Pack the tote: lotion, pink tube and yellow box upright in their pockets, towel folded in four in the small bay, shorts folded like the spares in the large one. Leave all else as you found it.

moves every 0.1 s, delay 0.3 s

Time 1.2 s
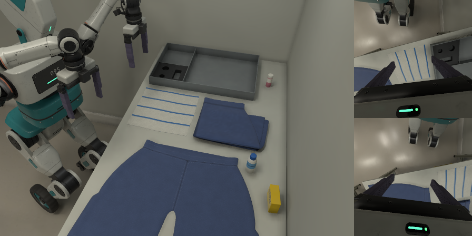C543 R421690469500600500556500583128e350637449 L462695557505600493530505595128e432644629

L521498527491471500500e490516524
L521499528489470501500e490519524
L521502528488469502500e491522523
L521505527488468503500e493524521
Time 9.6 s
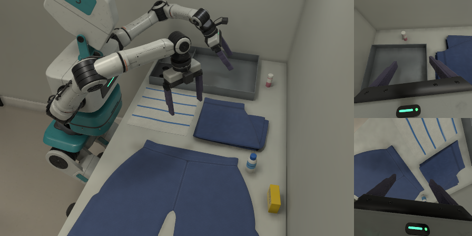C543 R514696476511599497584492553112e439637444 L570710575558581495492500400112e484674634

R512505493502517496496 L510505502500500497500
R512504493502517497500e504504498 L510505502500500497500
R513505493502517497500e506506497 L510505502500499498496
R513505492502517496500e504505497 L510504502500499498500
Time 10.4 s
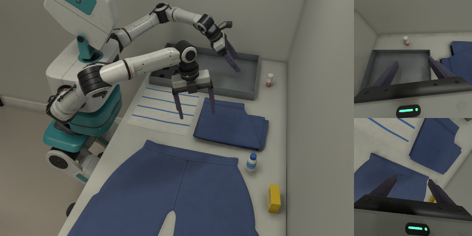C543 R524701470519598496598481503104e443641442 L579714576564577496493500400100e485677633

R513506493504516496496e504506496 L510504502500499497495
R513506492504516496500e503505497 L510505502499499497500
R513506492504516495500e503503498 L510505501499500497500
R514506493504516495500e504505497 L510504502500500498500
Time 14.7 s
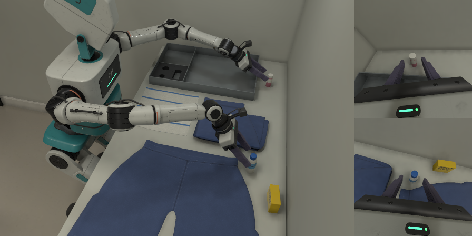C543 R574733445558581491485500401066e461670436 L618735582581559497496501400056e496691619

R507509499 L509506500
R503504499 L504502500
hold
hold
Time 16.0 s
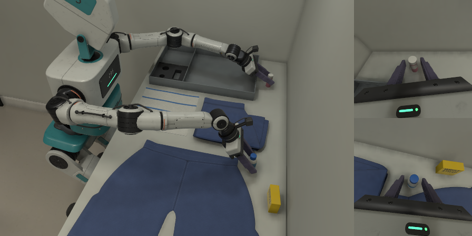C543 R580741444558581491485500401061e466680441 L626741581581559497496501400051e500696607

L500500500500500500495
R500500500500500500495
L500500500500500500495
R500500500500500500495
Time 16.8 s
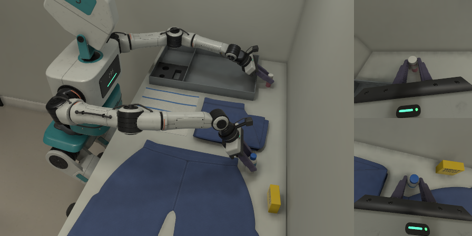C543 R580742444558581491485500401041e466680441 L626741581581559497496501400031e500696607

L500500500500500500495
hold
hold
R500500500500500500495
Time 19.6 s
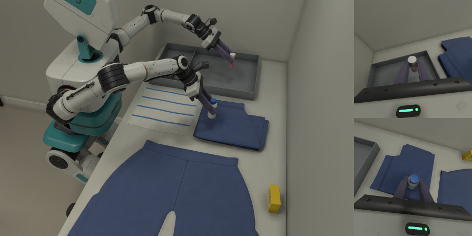C543 R543722504559581494490500400034e454647455 L572713583575558470463500407026e467688653

R478499536500499500500 L462498500500508501500
R480499532 L467498500500507501500
R485499524501499500500 L476499500500505501500
R491499515 L484499500500504500500
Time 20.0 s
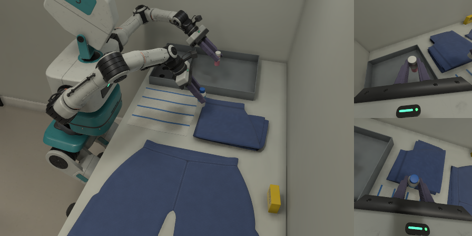C543 R533722521558581495493500400034e453643465 L554711583571559461452500413026e454692660

R496500507
R499500502500499500500 L498500500
L500500500
hold
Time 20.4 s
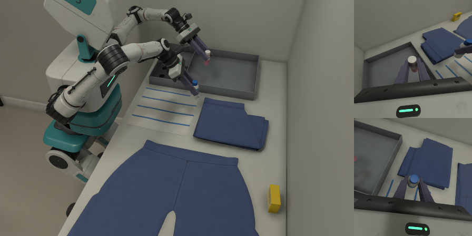C543 R526721532559581496494500400034e452642472 L543710584567559455445500417026e446695663

hold
B499500506
B498500518
B497500531
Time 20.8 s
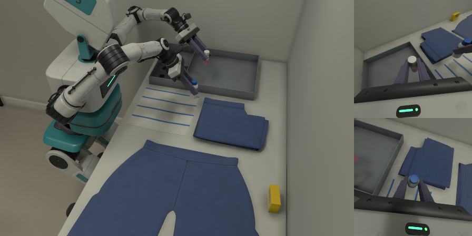C543 R526721533559581497494500400034e452642472 L542710584567559455444500417026e446695663

R500500501 B497500542
R500500501 L499500501 B497500552
R500500501 L499500501 B496500560
B495500567
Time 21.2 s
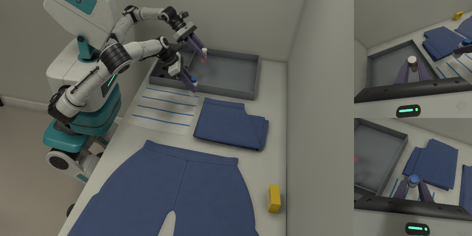C543 R525721539559581500499500400034e455642475 L539710591569559458448500414026e438695666

B495499572
L500500501 B495499575
B494500576
B494500574
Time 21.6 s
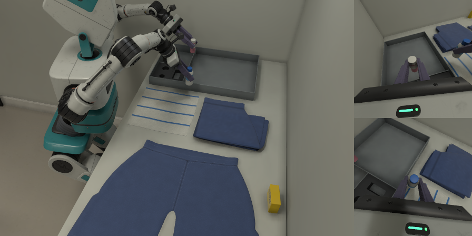C543 R520722562558581510517500401034e462642487 L524710616576559471464500407026e412695671

B495500571
B496499565
B496499557
L500500499 B497500547
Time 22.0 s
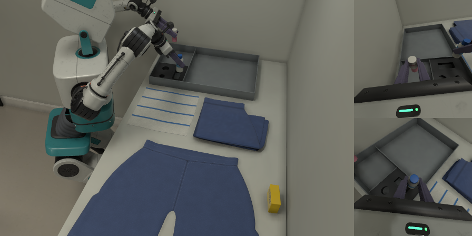C543 R508722590554581523539500408034e469642503 L499710643580559489487500401026e377695671

B497500537
L501500500 B498500525
L501499499 B499500513
R501500499 L502500499
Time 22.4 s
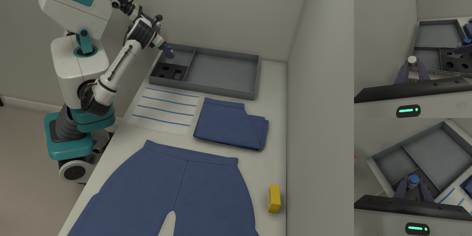C543 R494721608549581532555500416034e471642516 L477710659581559504504500400026e352695665

R501500499
hold
hold
R500500500
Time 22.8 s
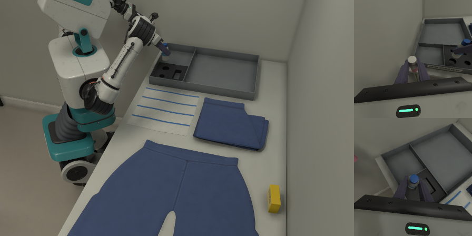C543 R490722613547581535559500419034e471642520 L470710662581559508509500400026e345695663

R500504499
R500509498
R500515497
R499518497
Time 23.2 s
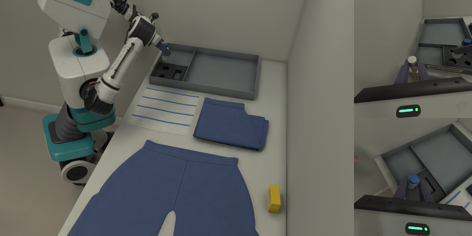C543 R490722613547581535559500419034e472642519 L471710662581559508509500400026e345695663

R500519498
R500519499
R500514499
R500509499
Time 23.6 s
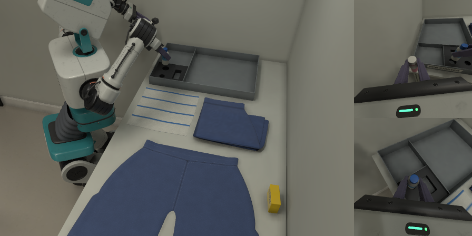C543 R490728611547581535559500419034e472643520 L471710662581559508509500400026e345695663

hold
hold
hold
R500500500
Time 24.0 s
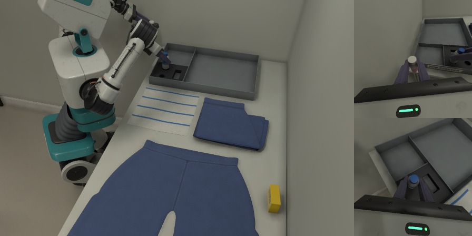C543 R490734611547581535559500419034e473645522 L470710662581559508509500400026e345695663

R500501500500501500500
R500503500
R500504500
R500504500
R500505500
R500505500
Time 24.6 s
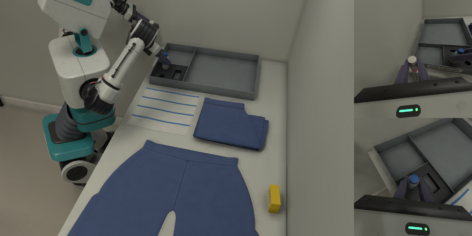C543 R490735611548581534558500419034e473645523 L470710662581559508509500400026e345695663

R500505500
R500505500
R500505500
R500505500
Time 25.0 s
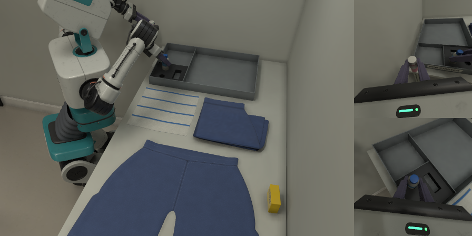C543 R490737611548581534558500419034e473646524 L470710662581559508509500400026e345695663

R500505500
R500504500
R500504501
R500503500
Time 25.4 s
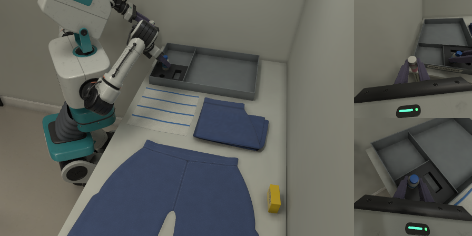C543 R490739611548581534558500419034e473647525 L470710662581559508509500400026e345695663

R499504500
hold
R500500500500500500500
hold
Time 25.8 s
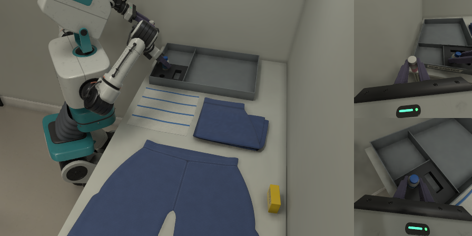C543 R490740611548581534558500419034e473647525 L470710662581559508509500400026e345695663

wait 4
R500500500500500500522
R500500500499500500500
hold
hold
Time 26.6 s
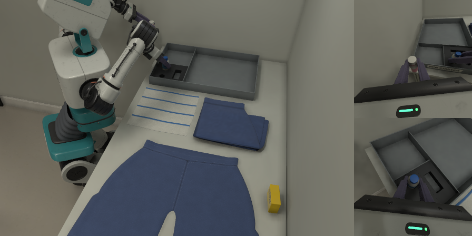C543 R490740611548581534558500419034e473647525 L470710662581559508509500400026e345695663

hold
hold
hold
hold
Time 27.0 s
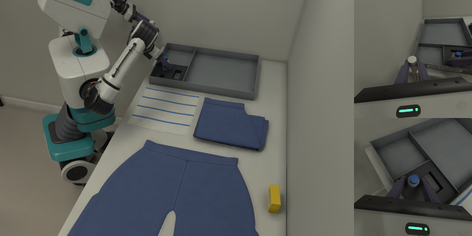C543 R490740611548581534558499419056e473648525 L470710662581559508509500400026e345695663

R496493498
R493485495501499501500
R489475491
R488468488500500500505
R496465484500501500500
R509468479500503500510
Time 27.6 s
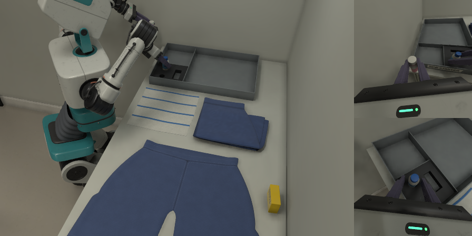C543 R489737610547581535559500419056e473646523 L470710662581559508509500400026e345695663

R525476477500504500500
R535484477499504500505
R539487477499504500500
R538488476500504500504e511499473
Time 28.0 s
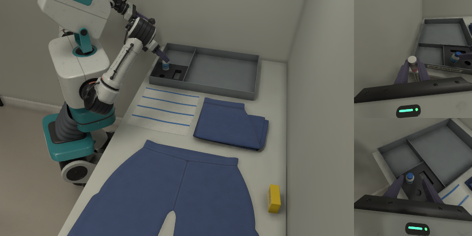C543 R488723603548581534557501418066e472639513 L470710662581559508509500400026e345695663

R537489474500505500500e509499473
R537489473500505500505e509501473
R536491471500505500500
R534493469500505500504
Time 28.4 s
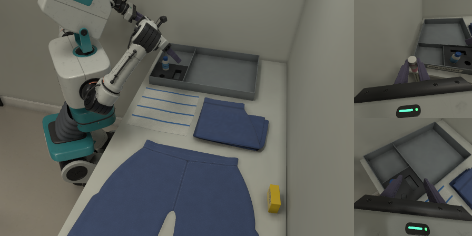C543 R503716593550581531553501415075e478638501 L471710662581559508509500400026e345695663

R532495466500505499500
R531496465500505499503
R531496464499505500500
R530497464499506500504e502504474
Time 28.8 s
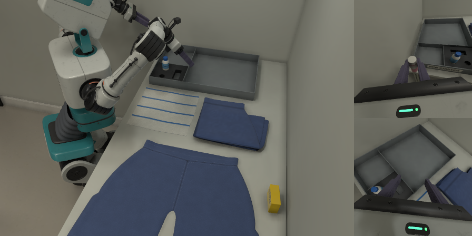C543 R519712580552581528546501411084e482639488 L470710662581559508509500400026e345695663

R529498463500506500500e502505473
R527499463500505499503e508514469
R527500461500505499500e508517470
R527501461500506500503e506518471
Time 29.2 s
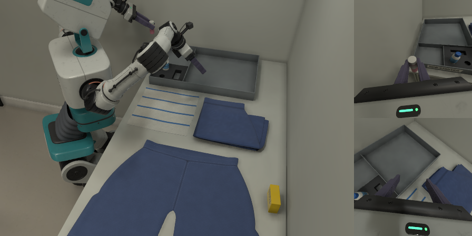C543 R532711564554581523539501408091e484642475 L471710662581559508509500400026e345695663

R526499461500506500500e504517473
R526500461499506499503e505521473
R526501460499506499500
R525501460500505500503
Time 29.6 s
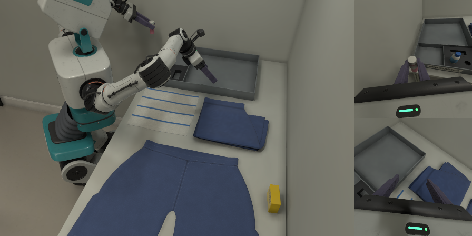C543 R544711547556581520532501405097e487649461 L470711662581559508509500400026e345695663

R523501460500505500500e498519475
R522502459500506499500e499522476
R521503458500506499500e497519478
R519502457500505500503e493515478 L500500499500501500500
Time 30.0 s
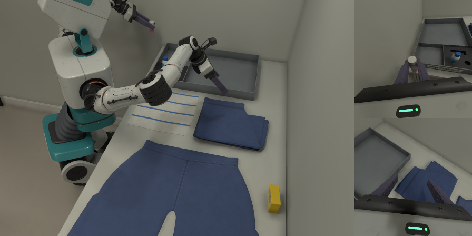C543 R555711530557580515524501403103e487657450 L471711662581559508509500400026e345695663

R517503456499505500500 L501500493500502500500
R516504457499505500500 L503500486500503500500
R515505456500505500500 L506500477500506500500
R514505455500505500500 L508500469500508500500
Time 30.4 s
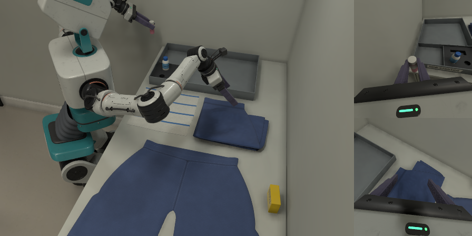C543 R563712511559580511517501401106e486665439 L471710662581559507509500400026e345695663

R511505455500504500500 L508500464500510500500
R510506455500504499503e491524482 L508500462500510500500
R509506454500504499500 L509499462500510500500
R508507454499505500500 L509500462500510500500
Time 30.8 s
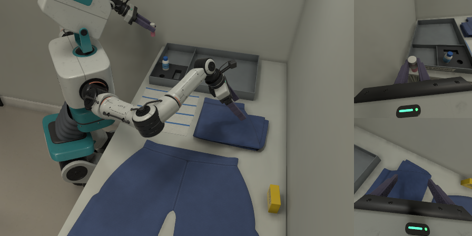C543 R570714491559580506509501400106e482673431 L473710653581559501501500400026e348694664

R507506455499505500500 L508500462499510500500
R506507455500504500500 L508499462499511500500
R506508453500504500500 L509500462500511500500
R506508454500504500500 L509500462500510500500
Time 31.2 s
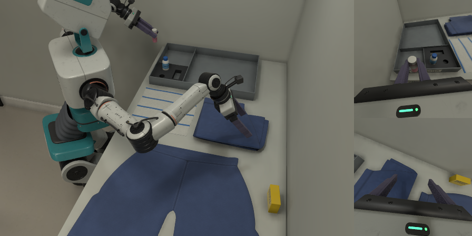C543 R573716471560580503503501400109e477682423 L476710636580559489486501401026e354692666

R506507455499504500500 L508500462500510500500e523490503
R506507454499504500500 L507500462500510500500
R506507454500504500500 L508504463500509500500
R506507455500504500500 L508510465499508500500
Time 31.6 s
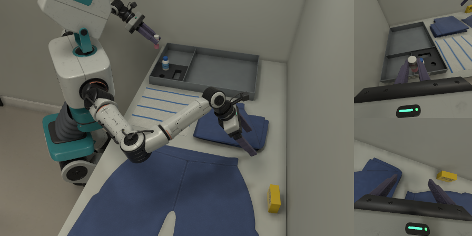C543 R576720451560580499498501400109e472689419 L480710619577559476470500404026e363690668

R506507454499504499500 L508517468499507500500
R505507455499504499500 L507522473500505499500
R505506458500504500500 L507524477500504499500
R505505463500504500500 L506522482500503500500
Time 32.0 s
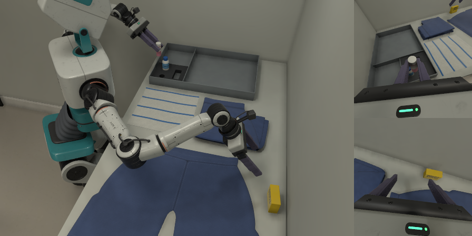C543 R578723431559580496492501400109e469693417 L483712603573559466458500409026e373686669

R504504474 L504516487
R502503483499502500500 L502511492500501500500e508500499
R501501491
L500501499
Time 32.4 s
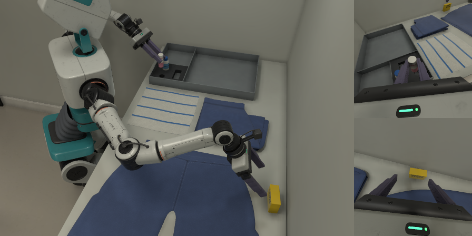C543 R580726413559580493487501401109e468694416 L486722593571559461452500412026e382688669

hold
L500500500
hold
hold
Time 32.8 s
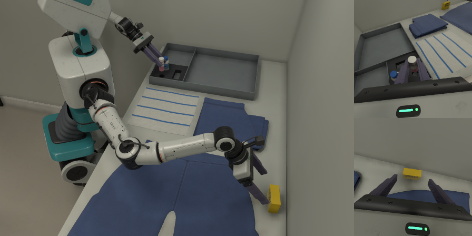C543 R581726408559580491485500401109e469693416 L487725591571559461451500413026e384688669

L501500501
hold
hold
hold
L500503500
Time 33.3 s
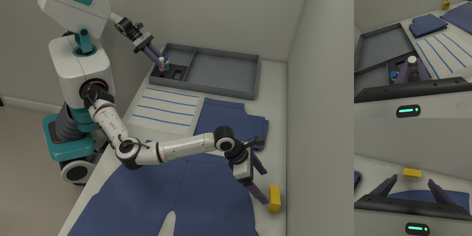C543 R581726408559580491485500401109e469693416 L487725591571559461451500413026e384688669

L500506500
L500509501
L500512501
L500513500
L500512500
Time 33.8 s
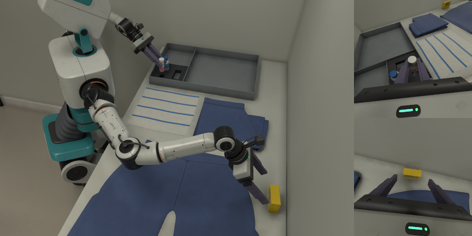C543 R581726408559580491485500401109e469693416 L487726591570559461451500413026e384689669

L500509501
L500506501
hold
L500501500
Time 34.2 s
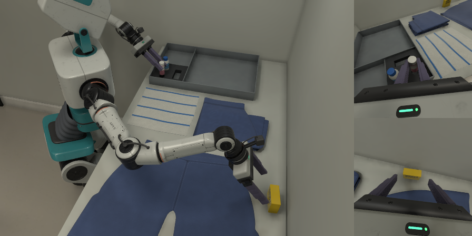C543 R581726408559580491485500401109e469693416 L487732591571559461451500413026e384691669

hold
hold
hold
hold
hold
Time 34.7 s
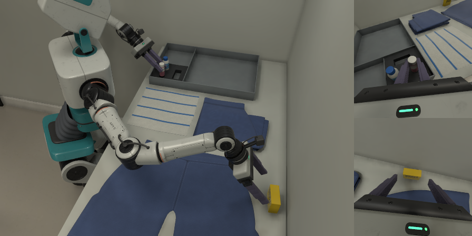C543 R581726408559580491485500401109e469693416 L487733591571559461451500413026e384692669

L500501500499500500500
L500503500
L500505500
L500505500
L500505500
L500505500
L500505500
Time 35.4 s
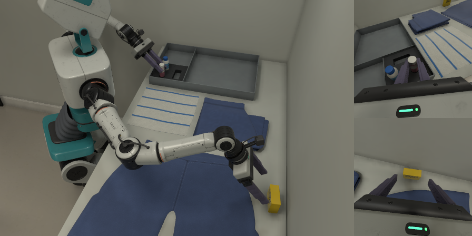C543 R581726408559580491485500401109e469693416 L487735591571559460451499413026e384693669

L500506500
L500506500
L500505500
L500505500
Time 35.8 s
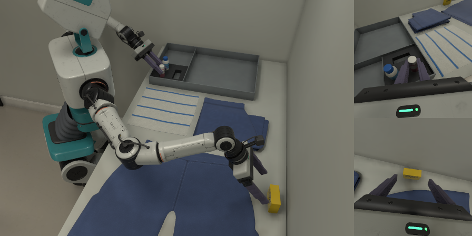C543 R581726408559580491485500401109e469693416 L487737591571559460451499413026e384694669

L500504500
L500503500
hold
hold
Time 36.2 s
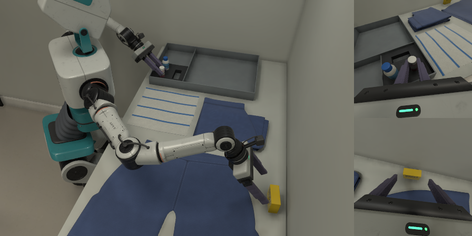C543 R581726408559580491485500401109e469693416 L487739591571559460451499413026e384695669

hold
hold
L500500500500500500520
hold
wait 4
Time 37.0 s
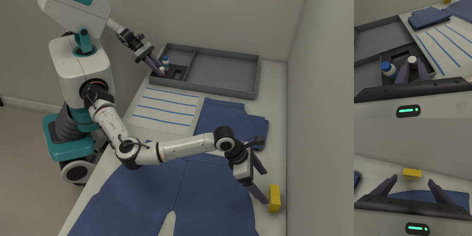C543 R581726408559580491485500401109e469693416 L487740591571559460451499413026e384696669

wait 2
L499492501
R500500500500500499500 L498483502501499500500
L497472502e496486500
L496464503e494482499
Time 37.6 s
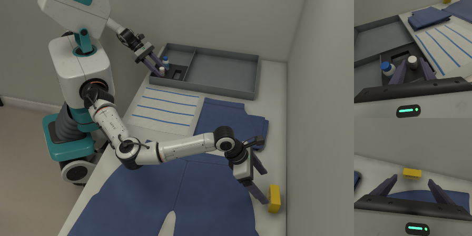C543 R581726408559580491485500401109e469693416 L487740591571559460451499413046e384696669

L494462510500499500500e487484499
L493464519500496500503e481488499
L492474531500493501500
L492486540501491501505
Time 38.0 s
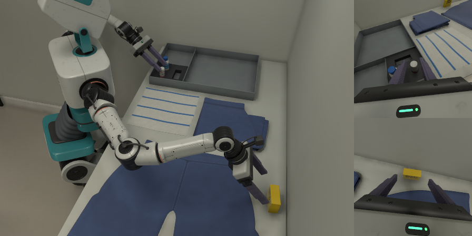C543 R581726408560580491485500401109e468694416 L486729592571559461452500412046e382690669

R502502500 L491492545501490501500
R505506500 L491493546500489501507
R509511500 L491494546500489502500
R512513500500500500497 L491495546501489502503
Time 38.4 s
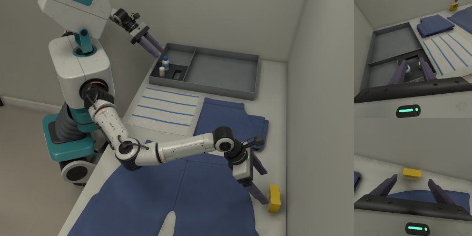C543 R581726408560580491485500401109e468694416 L482717605574560468460500408046e372688669

R513515499 L490494547501489501500
R513516499 L490494546501490501500
R513516499 L490494546500490502500
R513516500 L490494546500489502504
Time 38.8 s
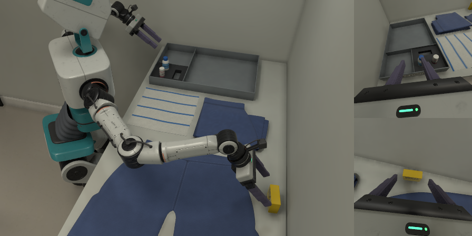C543 R584730408560580491485500401109e471692418 L478714625577561481476500403056e360691667

R512515500 L491495542500490502500
R511513500 L492495537501491501500
R509509499 L494496527501493501500
R505506499 L496498517500496501500
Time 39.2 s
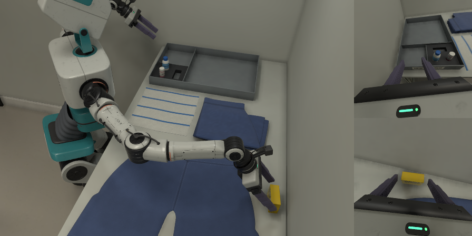C543 R590738407559580491485500401106e475690421 L474711645577563493491500400060e352693665

L499499508500498500500
L499500503
R500500500
hold
